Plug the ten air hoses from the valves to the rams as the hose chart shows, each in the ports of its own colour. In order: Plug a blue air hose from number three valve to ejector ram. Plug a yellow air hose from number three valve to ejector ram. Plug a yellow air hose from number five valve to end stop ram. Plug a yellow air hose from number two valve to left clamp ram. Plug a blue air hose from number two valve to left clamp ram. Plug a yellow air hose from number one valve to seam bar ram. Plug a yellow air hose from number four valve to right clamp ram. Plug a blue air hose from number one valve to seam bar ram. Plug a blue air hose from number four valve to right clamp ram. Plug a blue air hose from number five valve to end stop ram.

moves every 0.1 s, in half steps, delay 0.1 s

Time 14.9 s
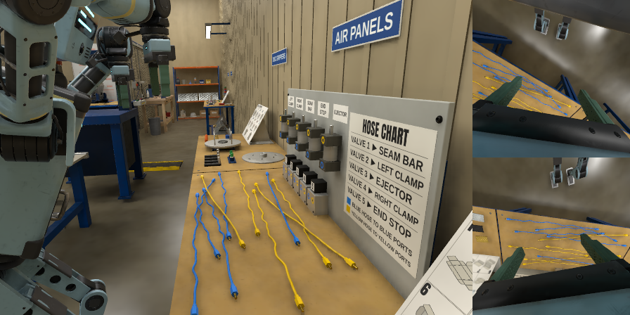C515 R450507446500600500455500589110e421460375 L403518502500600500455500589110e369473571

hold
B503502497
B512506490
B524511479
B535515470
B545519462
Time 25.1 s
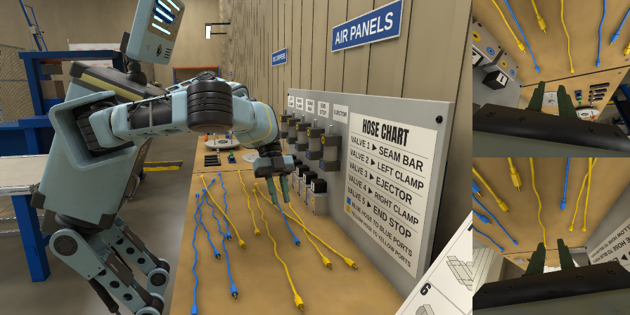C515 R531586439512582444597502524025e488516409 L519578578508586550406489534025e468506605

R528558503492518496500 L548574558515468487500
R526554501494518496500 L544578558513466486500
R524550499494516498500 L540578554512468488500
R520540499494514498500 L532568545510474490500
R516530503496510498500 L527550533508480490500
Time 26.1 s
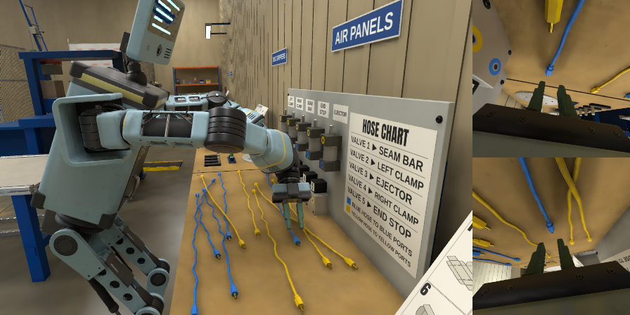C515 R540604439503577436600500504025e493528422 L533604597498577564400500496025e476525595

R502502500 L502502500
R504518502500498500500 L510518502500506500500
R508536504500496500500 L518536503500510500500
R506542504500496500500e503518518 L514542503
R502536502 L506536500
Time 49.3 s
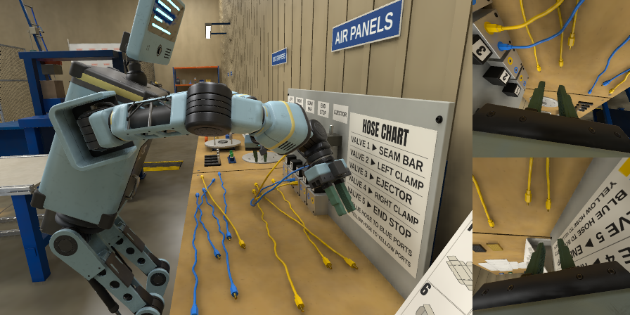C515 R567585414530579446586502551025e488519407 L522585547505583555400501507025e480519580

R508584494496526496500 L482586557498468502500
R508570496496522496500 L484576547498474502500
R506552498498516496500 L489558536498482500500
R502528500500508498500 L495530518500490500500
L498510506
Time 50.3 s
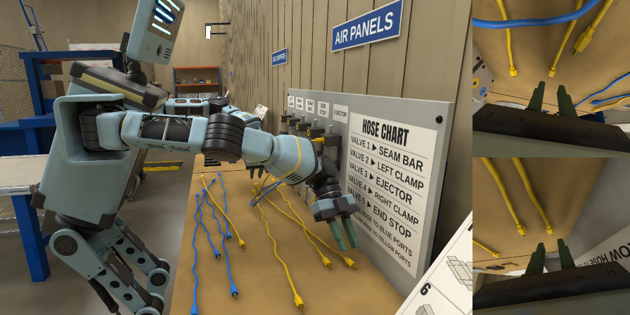C515 R569604412521577439595500532025e492532418 L518605560490584554402500482025e479530586

R504534494500494500500 L508536496498506500500
R502542494 L504540498500504500500
R502536498 L502536500
R500524500 L500524500
R500512500 L500514500
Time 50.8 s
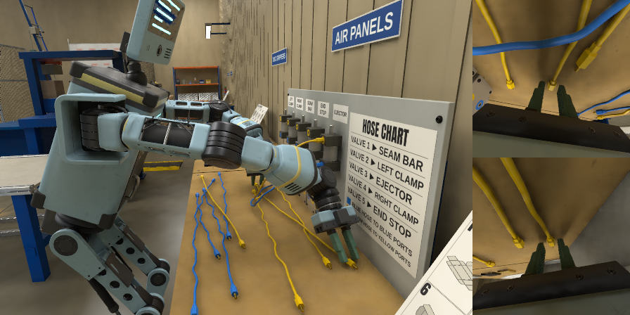C515 R569613412522577440594500535025e492537420 L519613559491584554401500485025e479535583

R500504500
L500502500
R500500500500500500475 L500500498500502500475
hold
R500500500
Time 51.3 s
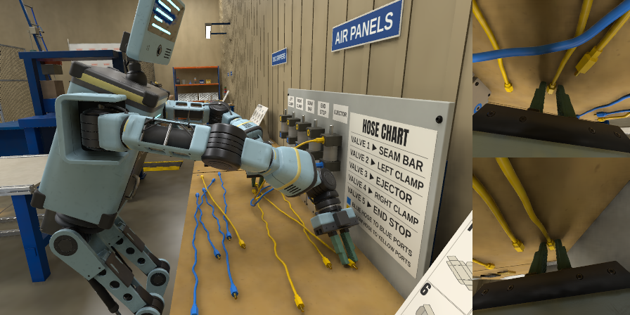C515 R569614412522577440594500535015e492538420 L519614559492584554401500486015e479535583

hold
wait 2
R498486500 L498486502
R492472498 L496472502e500474508
R478462495 L490462502
R464464495 L482462501500498500500
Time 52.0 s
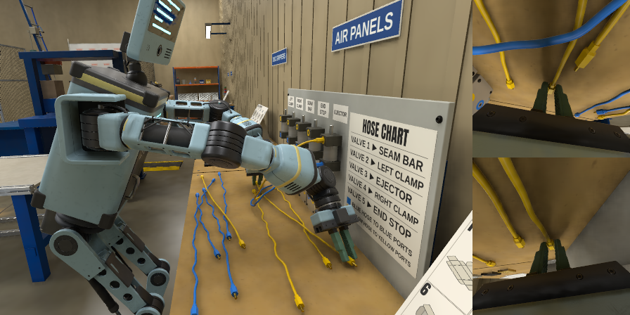C515 R568610411523577440594500535014e491533416 L519610559492584554401500486014e479531585

R448474494e484452449 L476470501
R436482492e478460443 L472478501
R428476489e469476431 L468482503
R426464487e463478429 L468482501
R428456487e462472437 L468482499
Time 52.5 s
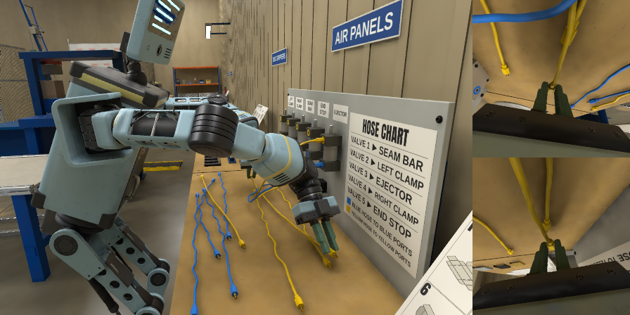C515 R552602409523577440594500535014e484524399 L512603559492584553401500485014e477526590

R430456489 L468484499
R430456491 L470482499
R430456491 L472478499
R428458489 L470480499
R426458489 L468482499
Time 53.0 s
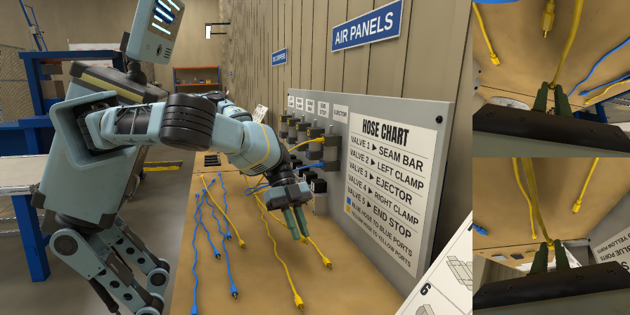C515 R533591407523577440594500535014e474517385 L503598559492584553401500485014e476523594

R426464491 L468482499
R430472493 L468482499e496474506
R434478498 L474480495e498462496
R442476508498498502500 L482478491500502500500e498468496
R459464522494486504500 L493478484496512496500
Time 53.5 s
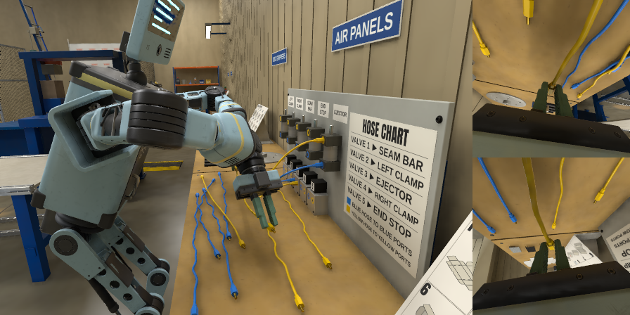C515 R514582405523577440593500535014e464515375 L496593558492584554401500485014e475516595

R477444537492474506500e500468508 L505476478492520492500
R488430552490468508500e511448522 L515474475490524488500
R494422560488466508500e517444531 L521470471490526488500
R494422562488466508500e517450533 L523470469490526488500
R490424564490466508500e513452533 L525466467488526488500
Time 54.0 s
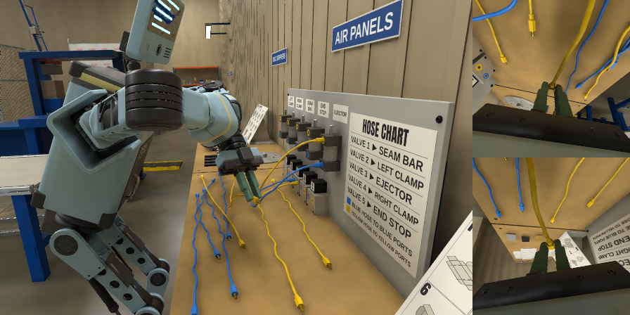C515 R509565418535573441581509558014e466503381 L498586551510588547400509505014e474511595

R490430564490466508500 L525466467488526488500
R490440564490466508500 L525466467490526488500
R490450566490466508500 L527462463490526488500
R485460567488466508500 L528460459490526488500
R483468569488466506500 L526458455490526488500
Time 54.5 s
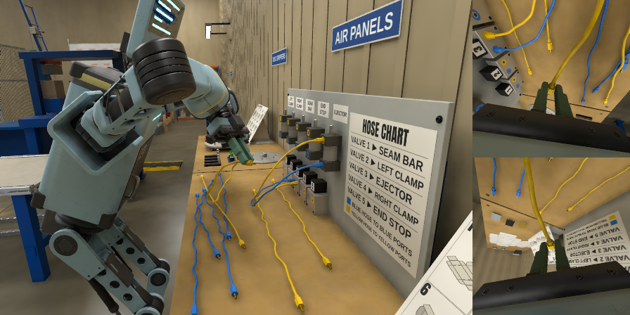C515 R506549435548570447557521579014e470492391 L505576542530589534406522527014e472505596

R479476571490466508500e516462551 L526456453490528488500
R475486571490466508500 L528454451490528488500e498490498
R473492573490466508500 L532450447488526490500
R475504575490466508500 L534450443490526490500
R477514577490466508500 L538448441490526488500
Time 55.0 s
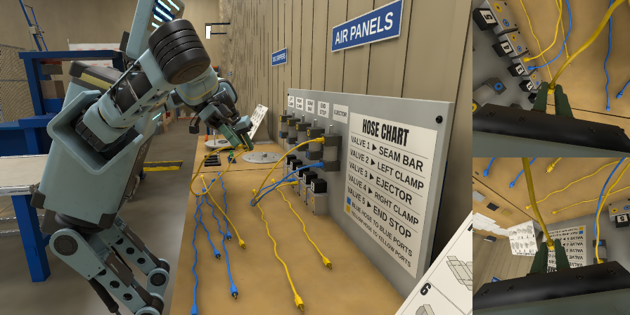C515 R499544455559568457528533590014e475484407 L513563529546587516419534547014e472502593

R483526581490466508500 L536452445490526488500
R493540584490466508500e531504579 L536456449488526488500
R515558577492470506500 L532462455488526488500
R536572563494476506500 L529468461490526488500
R554578544496482504500 L529474465490526488500
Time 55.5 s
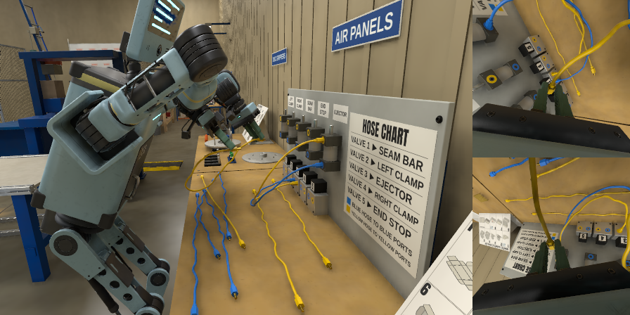C515 R498555476566568469499542591014e484488426 L523551515558582496437548561014e472501592

R565580528498488502500 L527478467488526488500
R569580519 L523482471488526488500
R570578513 L521486477490526488500
R572576509 L523488481490526488500
R572576507e518560507 L525488481490526488500e500514512
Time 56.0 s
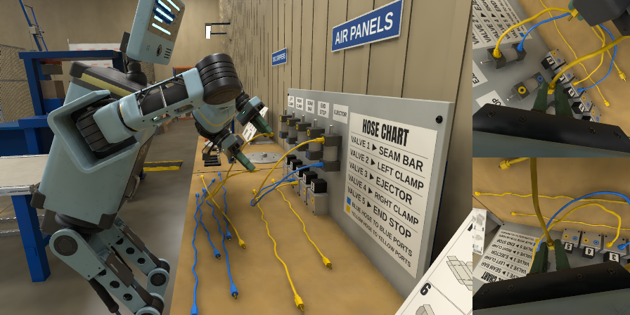C515 R516576483567569472491544589014e491503432 L530546507563573474459559569014e472505595

R572578505 L523492481488526488500
R574578503 L523494483488526488500
R576574505 L533498483490526490500
R578566507 L545496486490524490500
R570546505 L546502492494516492500
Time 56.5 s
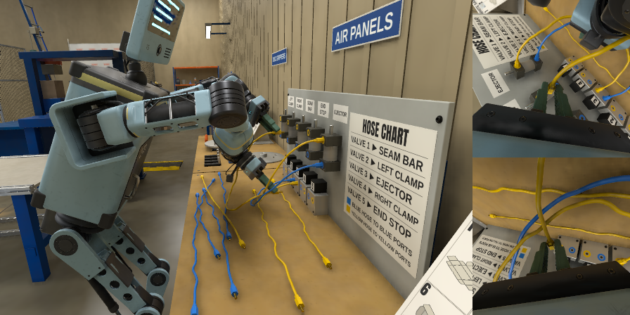C515 R535597485567569472491544589014e494518436 L538544502561563453483569571014e472511599

R558526500 L540506500496508496500
R542512498 L528506501
R530506497 L522504501
R520504499 L516504501
R512504498 L512504500
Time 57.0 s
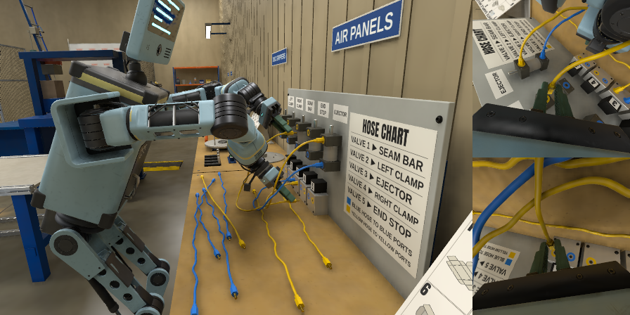C515 R548602486567569473492544589014e495522438 L546546502560560447490571569014e474514597

L506502500
R502500500
hold
hold
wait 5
R512500500500498500500 L512500500
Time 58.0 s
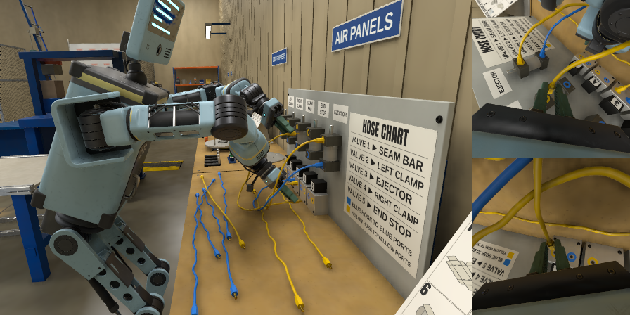C515 R549603486567569473492544590014e495523438 L548546502560560447489571569014e474514596

R526500501 L524500501
R532500501500498502500 L530500501502500500500
R530500503 L530498501502502498500
R524500503 L524498501
R518500501 L520500503
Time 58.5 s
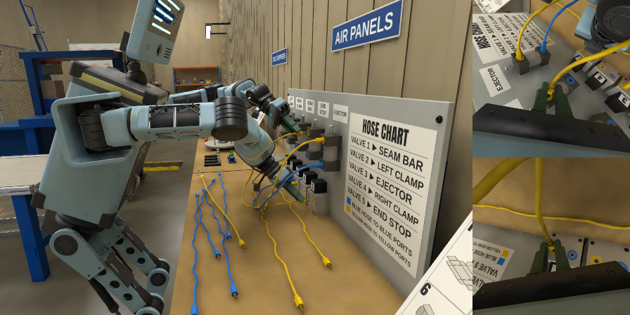C515 R556603486567570474490544589014e495524440 L554546502560560448491570570014e476515593

R516500501 L516500503
R514500503 L514500503
R508500502
R504500500
L504502500500498500500
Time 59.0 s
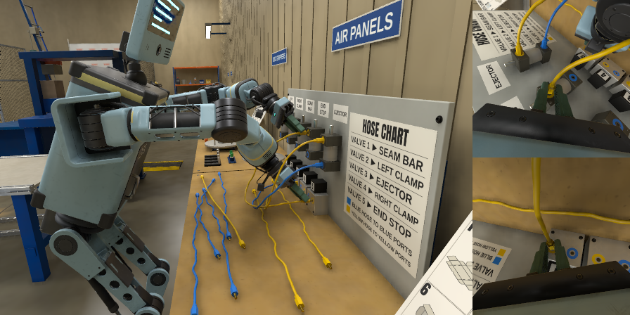C515 R559603487567570474490544589014e495525441 L557546502560560447491571570014e476516592

hold
hold
R510500500 L512500502
R516500501 L520500505
R520500501 L522500505
